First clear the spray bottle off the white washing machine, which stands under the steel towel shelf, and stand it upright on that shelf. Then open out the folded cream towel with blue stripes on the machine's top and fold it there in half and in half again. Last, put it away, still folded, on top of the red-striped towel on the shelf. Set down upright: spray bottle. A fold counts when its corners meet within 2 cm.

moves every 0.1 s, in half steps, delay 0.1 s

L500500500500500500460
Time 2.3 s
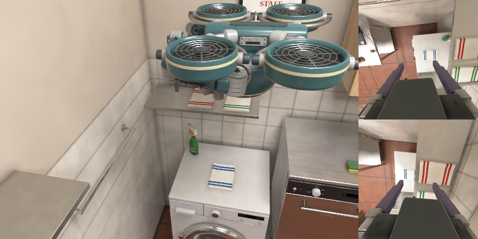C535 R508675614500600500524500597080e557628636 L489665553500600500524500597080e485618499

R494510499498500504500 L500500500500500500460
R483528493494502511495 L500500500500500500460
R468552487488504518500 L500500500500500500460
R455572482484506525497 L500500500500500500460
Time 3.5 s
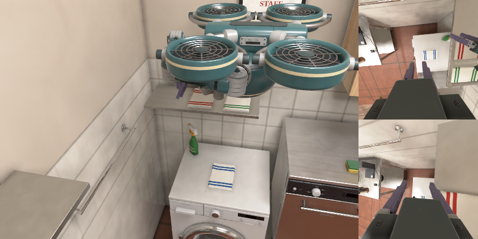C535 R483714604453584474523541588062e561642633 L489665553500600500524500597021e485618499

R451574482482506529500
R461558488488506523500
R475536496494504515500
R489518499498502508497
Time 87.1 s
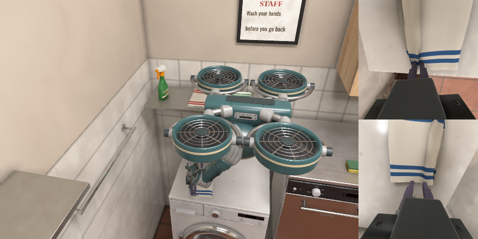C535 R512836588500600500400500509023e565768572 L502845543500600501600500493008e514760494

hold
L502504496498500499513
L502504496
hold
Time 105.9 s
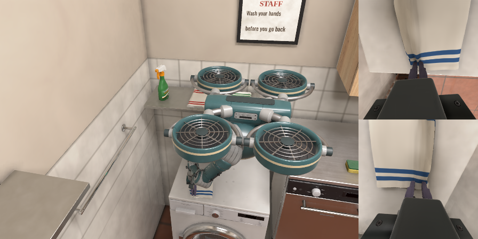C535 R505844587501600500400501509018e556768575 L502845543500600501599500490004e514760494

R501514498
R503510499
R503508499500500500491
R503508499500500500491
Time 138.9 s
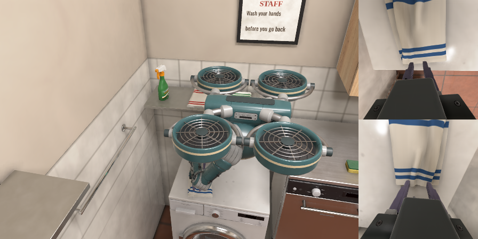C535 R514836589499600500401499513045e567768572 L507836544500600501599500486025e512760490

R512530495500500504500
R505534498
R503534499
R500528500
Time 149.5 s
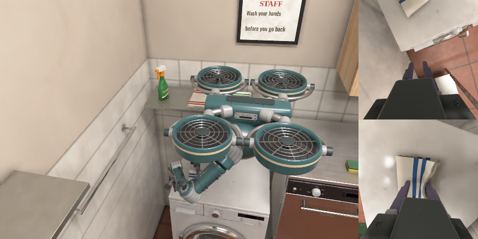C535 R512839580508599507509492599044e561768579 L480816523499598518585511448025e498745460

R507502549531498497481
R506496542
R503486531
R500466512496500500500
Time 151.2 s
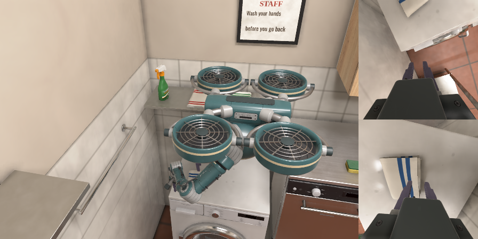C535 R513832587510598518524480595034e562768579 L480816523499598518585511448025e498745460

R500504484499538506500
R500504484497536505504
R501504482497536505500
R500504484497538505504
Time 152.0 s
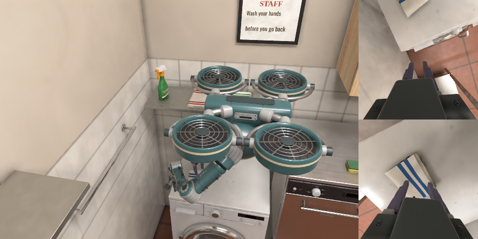C535 R513834580509599510572487568052e562768569 L480816523499598518585511448025e498745460

R498502483497538505500
R498504483499538506504
R500504484499538506500e505498491
R500504484497536505505e506500501
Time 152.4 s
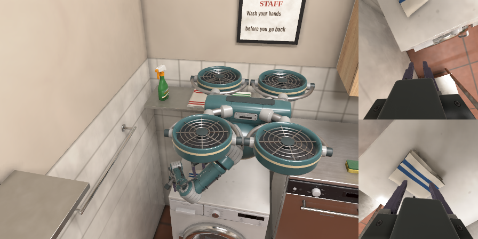C535 R513835577508600506586490550060e562767565 L480816523499598518585511448025e498745460

R499504486497536505500e509502505
R500504484497536505504e509500500
R500504484499538506500e508498493
R498504483497538505504e508498493
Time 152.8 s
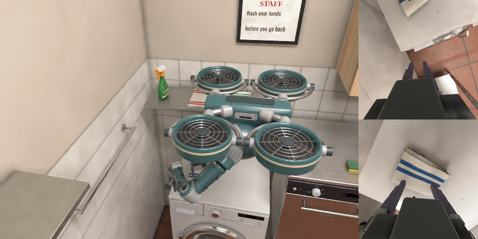C535 R513836573505600502597495523069e564767565 L480816523499598518585511448025e498745460

R498504483497538505500e509500496
R499502486497536505500e511500501
R500502488500530504500e511500501
R499502490500522504500e506500501
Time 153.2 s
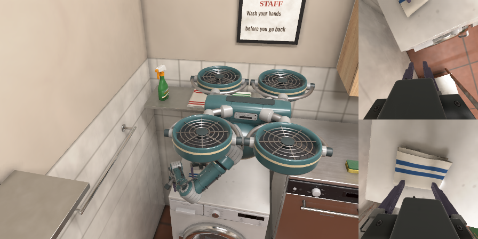C535 R512836570502600500600498500073e566767564 L480816523499598518585511448025e498745460

R498502495499512502500
R501500498499504502503
R500500500500500500500
hold
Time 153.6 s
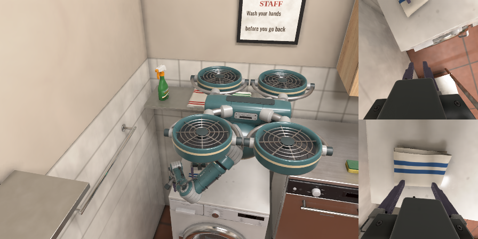C535 R512836569500600500599500490073e567767564 L480816523499598518585511448025e498745460

hold
hold
hold
R500508496
R499518493
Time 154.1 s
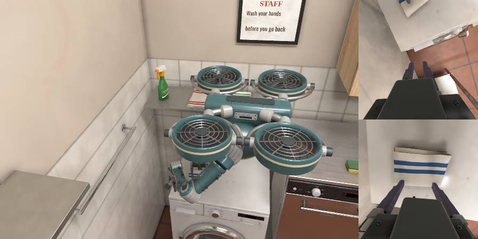C535 R512837569500600500599500490076e567767564 L480816523499598518585511448025e498745460

R500526491
R500530491
R501524494
R499516497
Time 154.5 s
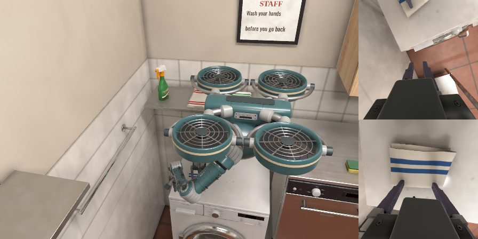C535 R512842567501600500600499490076e565767564 L480816523499598518585511448025e498745460

R500508504
R501504507
R501502510
R500500512
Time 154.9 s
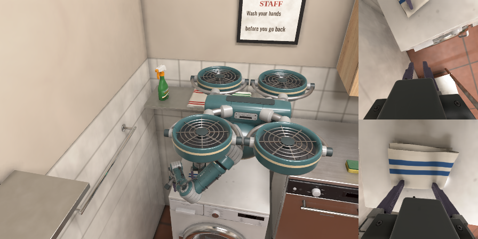C535 R512843568500600500599500490076e565767564 L480816523499598518585511448025e498745460

R502502513
R503502511
R502500508
R501496503
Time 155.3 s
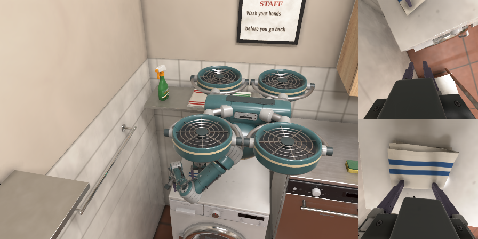C535 R513843570500600500599500490076e566767566 L480816523499598518585511448025e498745460

R501486503
R502476501500500500490
R503472506
R508470511500500500480
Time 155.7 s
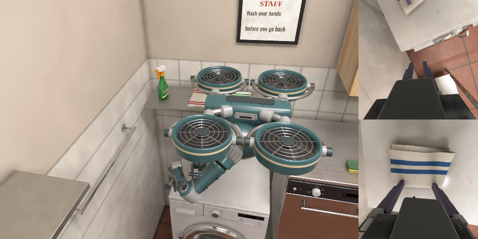C535 R513839571500600500599500490076e567767565 L480816523499598518585511448025e498745460

R512470516
R512472516
R508482511
hold
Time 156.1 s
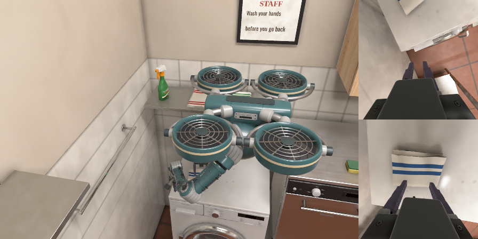C535 R515834573500600500599500490057e569767566 L480816523499598518585511448025e498745460

hold
hold
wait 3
R498500504500496500500
R497502510498490499500
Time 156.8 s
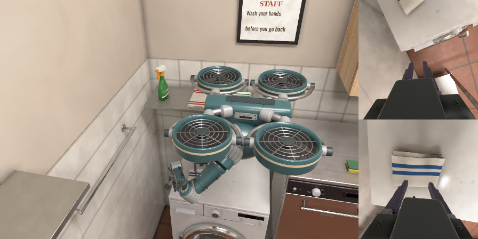C535 R515834574500600500600500490056e570767566 L480816523499598518585511448025e498745460

R496504516499482497500e489502508
R495504522499476497500e484502505
R492504527499468497500e482502504
R491506534496462498500e479502509
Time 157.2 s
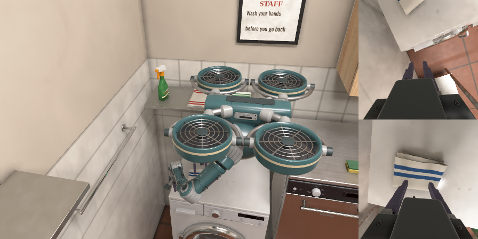C535 R514834577502600499600498503056e568768567 L480816523499598518585511448025e498745460

R490506535495458497500e475502509
R490506535494452499500e472500510
R488506534493448501500e471500511
R488504534490444501500e470498513
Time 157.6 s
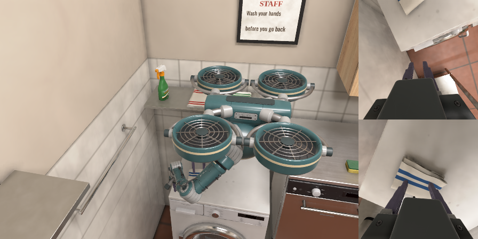C535 R512836584504600496594498534056e563768569 L480816523499598518585511448025e498745460

R487502532487444502500e467498514
R486502526486442504500e466496511
R485502524486442508500e466496511
R483500518485442510500e469496511
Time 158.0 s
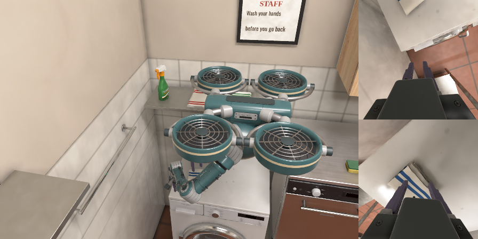C535 R509836591504599488570506571056e555767572 L480816523499598518585511448025e498745460

R482498515484444512500e471494511
R481498510485446515500e471494511
R483498507487452516500e476494510
R483496502487456516500e477494508
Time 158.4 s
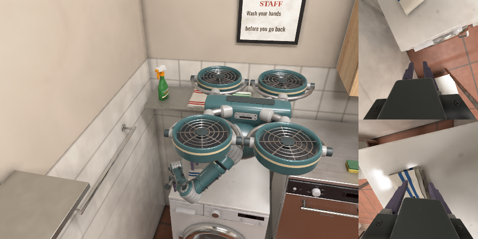C535 R505836593501597478539520590056e549766575 L480816523499598519585511448025e498745460

R486496501490462515500e480494507
R487496500490468515500e484494505
R489498499493474512500e488496505
R489496499495482509500e491498504
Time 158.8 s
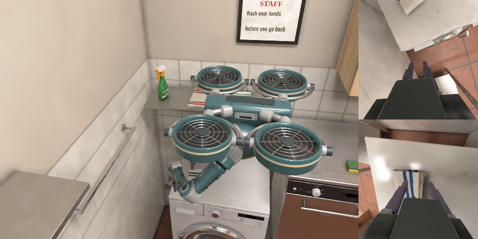C535 R503835593498596471517529594056e546765576 L480816523499598518585511448025e498745460

R494498499497490505500e495498502
hold
hold
hold
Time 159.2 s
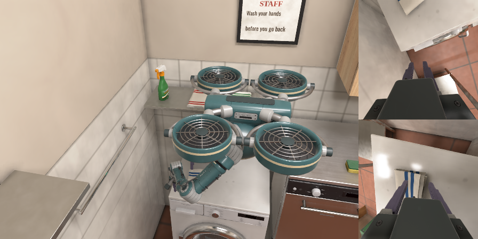C535 R502835593497595469510531595056e545765576 L480816523499598518585511448025e498745460

R498506499500500500486
R499514497
R496522495
R496526495
R496524495497500501500
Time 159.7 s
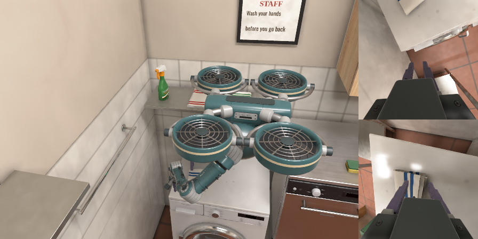C535 R501838592497595469510531594044e544764577 L480816523499598518585511448025e498745460

R497518496
R496510498500500500500
R498504499
hold
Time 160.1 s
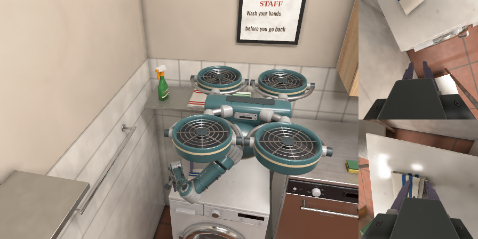C535 R500841591497595468510532594042e543764579 L480816523499598518585511448025e498745460

hold
R501506498
R500512496
R498514495
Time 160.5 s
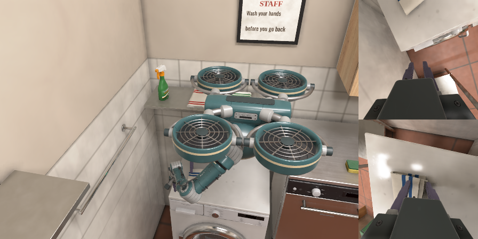C535 R501843591497595468510532594042e543764579 L480816523499598518585511448025e498745460

R498512495
R499510497
R501508498
hold
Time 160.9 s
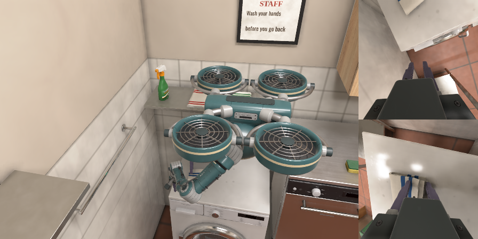C535 R500844590497595468510532594042e542764579 L480816523499598518585511448025e498745460

hold
R501504498497500501495
R500504500495500502500
R500504500495500502500
R500504500497500501490
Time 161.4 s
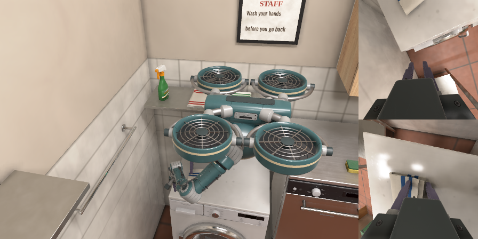C535 R500844590497594466510534594042e542764580 L480816523499598518585511448025e498745460

R502504501496500500500
R502502501493500501503
hold
R502502501497500501490
